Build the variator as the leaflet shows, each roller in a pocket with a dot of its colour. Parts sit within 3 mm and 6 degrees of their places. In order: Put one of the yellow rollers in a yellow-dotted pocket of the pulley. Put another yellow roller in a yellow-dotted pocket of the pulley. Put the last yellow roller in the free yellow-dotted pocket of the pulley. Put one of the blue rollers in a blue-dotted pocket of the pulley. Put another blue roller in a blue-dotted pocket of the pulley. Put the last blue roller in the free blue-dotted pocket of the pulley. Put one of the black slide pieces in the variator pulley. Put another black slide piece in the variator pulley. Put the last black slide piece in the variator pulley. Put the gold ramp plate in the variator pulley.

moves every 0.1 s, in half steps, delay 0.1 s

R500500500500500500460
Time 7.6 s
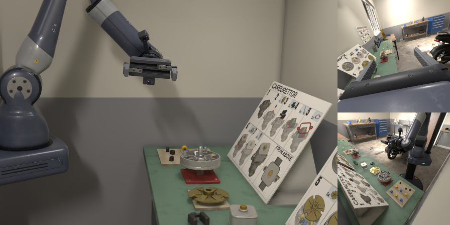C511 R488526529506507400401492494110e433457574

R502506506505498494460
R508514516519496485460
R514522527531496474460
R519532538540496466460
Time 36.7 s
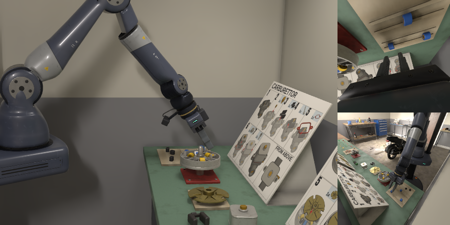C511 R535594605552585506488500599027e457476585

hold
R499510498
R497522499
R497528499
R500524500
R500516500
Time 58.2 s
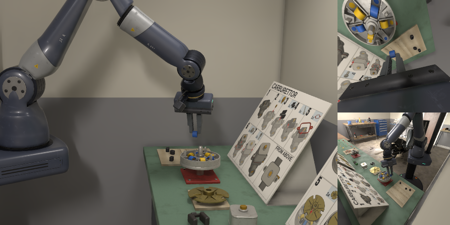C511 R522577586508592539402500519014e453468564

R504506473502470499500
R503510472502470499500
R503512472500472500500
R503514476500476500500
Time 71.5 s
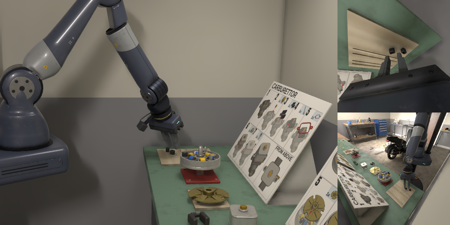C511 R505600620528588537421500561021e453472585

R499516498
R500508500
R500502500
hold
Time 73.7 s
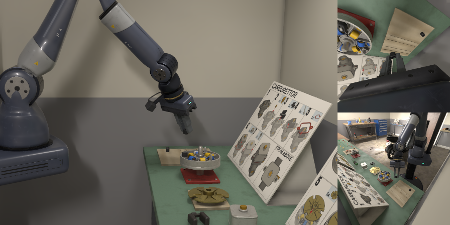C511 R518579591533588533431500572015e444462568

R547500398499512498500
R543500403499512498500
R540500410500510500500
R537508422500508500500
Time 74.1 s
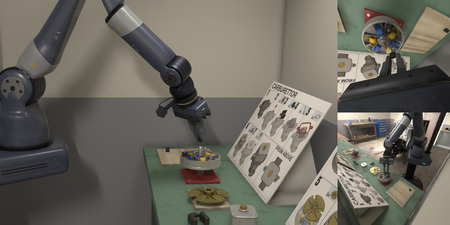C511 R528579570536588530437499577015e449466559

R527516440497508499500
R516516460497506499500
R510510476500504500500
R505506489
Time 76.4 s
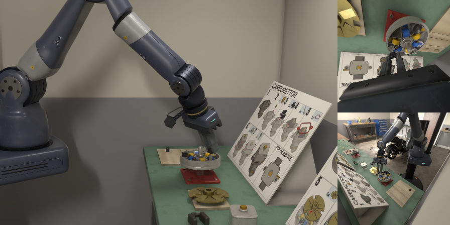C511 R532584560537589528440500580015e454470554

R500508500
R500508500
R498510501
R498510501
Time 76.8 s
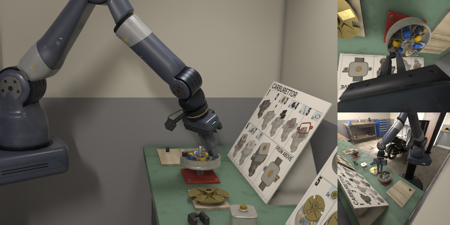C511 R533586560537589528440500580015e455471554

R498508501
R498508501
R498508501
R500508500
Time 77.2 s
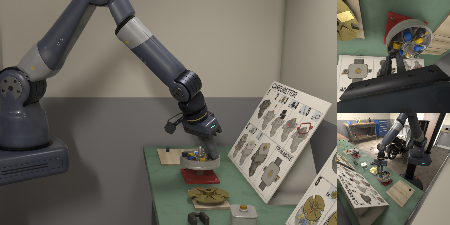C511 R533588560537589528440500580015e456472554

R500506500
hold
hold
R498502501499502498515
R498502501499502498506
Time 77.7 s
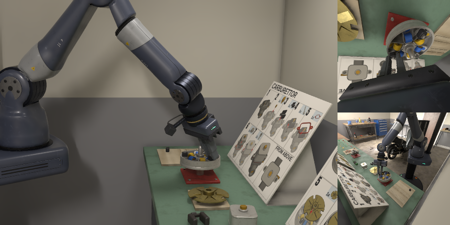C511 R533589560537589528440500580015e456472554

R498500501500500500500
R499498498
R499496498
R497482499
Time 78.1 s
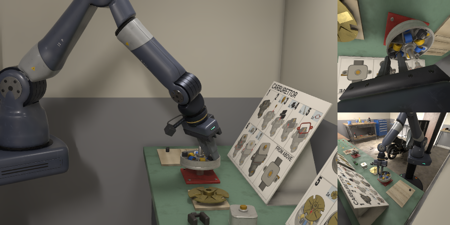C511 R533589560537589527441500580021e456472554

R496464505
R489452522500492500500
R477454545498484501500
R463470571497478502500
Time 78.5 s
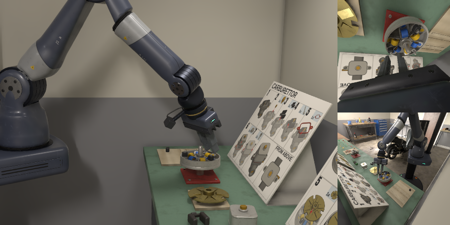C511 R531581564536589529437500578021e451467556

R456490588497472502500
R451498596499468503500
R451498596501468502500
R451500596500468500500
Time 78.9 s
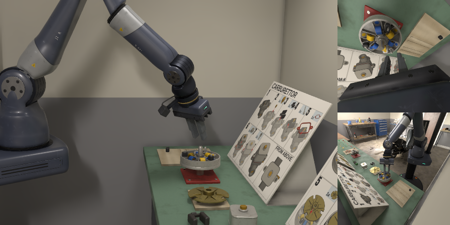C511 R522579583528590534422500563021e447464564

R451500596500468500500
R451498599501468502500
R451500596503468501500
R452510593504468499500
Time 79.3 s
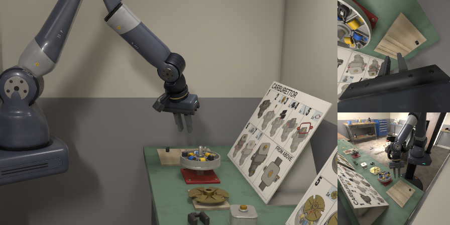C511 R512579604519590539410500543021e445463573

R454522589504470499500
R459540579503472501500
R468554563502476499500
R479556541502484499500
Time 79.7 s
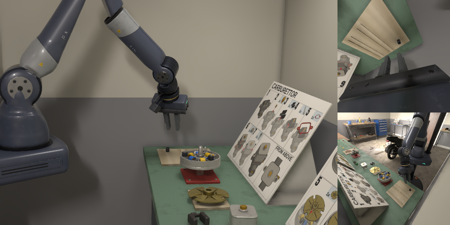C511 R503586622510589544403500523021e448467581

R485550525502490499500
R490536514502494499500
R495522506502496499500
R498510501
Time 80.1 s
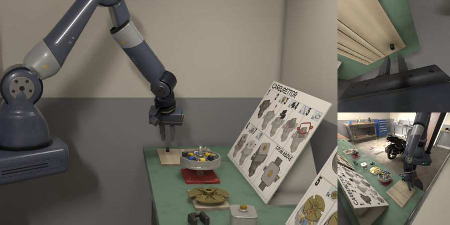C511 R500595627507589546401500515021e453472585

R500504500
hold
hold
hold
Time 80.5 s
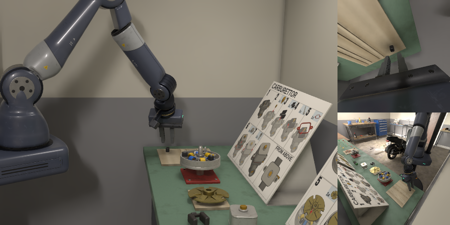C511 R500596627508589546401501515021e454473585

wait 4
R499500498
hold
hold
R499498498
hold
R499500498
R499512498
R499524498
R499526498
R499522498
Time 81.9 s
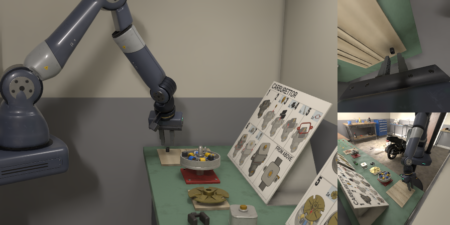C511 R500600627507589546401500515021e456475586

R499516498
R499508498
R499502498
hold
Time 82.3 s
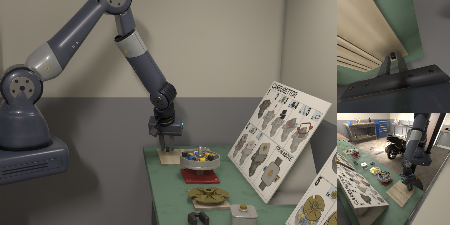C511 R500603627508589546401501515021e458477587

R499500498501500502485
hold
R500498500
hold
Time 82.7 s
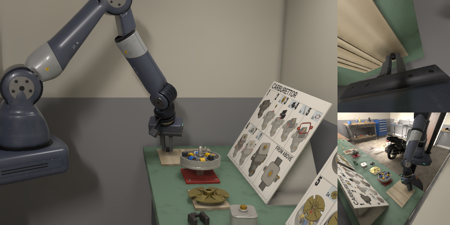C511 R500603627507588546401500515012e458477586

hold
hold
R499480498
R499456498
R499426496500504500500
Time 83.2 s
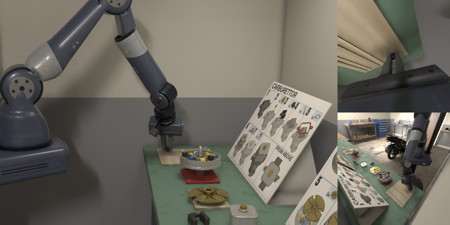C511 R500600627507588546401500515011e455474586

R505408489498508501500
R521418464498510501500
R538444435500512500500
R552472416500514500500
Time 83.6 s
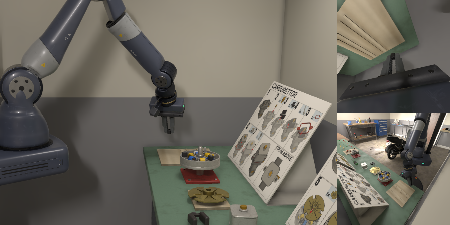C511 R503584622510589545402500521011e447465579

R560490406500512500500
R559500405500512500500
R559500405499512498500
R558500407499512498500
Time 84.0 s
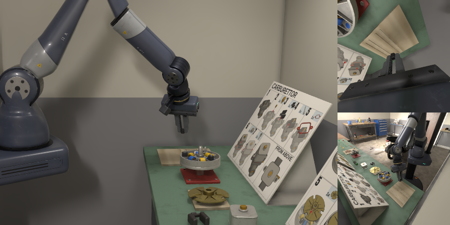C511 R516581602514588544405500530011e451467569

R554500415500510500500
R544500426500510500500
R534504443499508498500
R524506460499506498500
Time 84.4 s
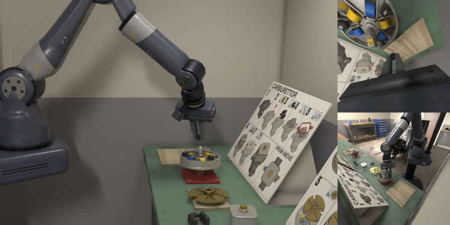C511 R526582585517588543407500537011e456471561

R515506475500504500500
R507504488
R502500496500502500500
hold
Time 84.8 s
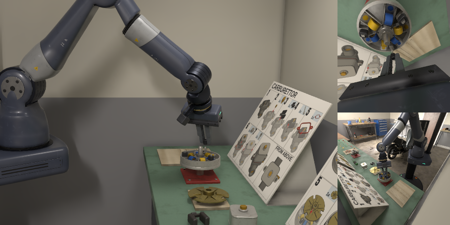C511 R529583580518589543408500540011e457473560

hold
hold
hold
hold
hold
hold
R498500501
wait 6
R497500499
R497504499
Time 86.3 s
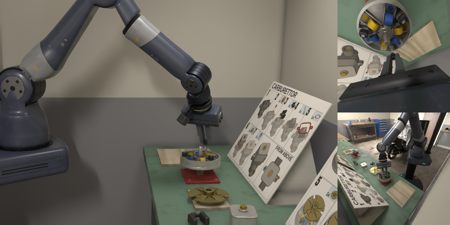C511 R529583580518589543408500540011e457473560

R499508498
R499510498
R499510498
R497508499
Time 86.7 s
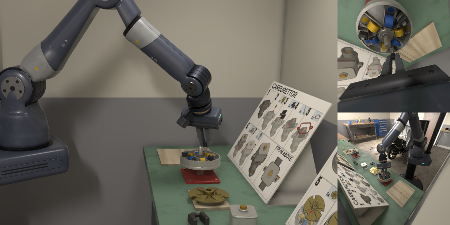C511 R529585580518589543408500540011e459474560

R497508499
R497508499
R500510500
R500510500
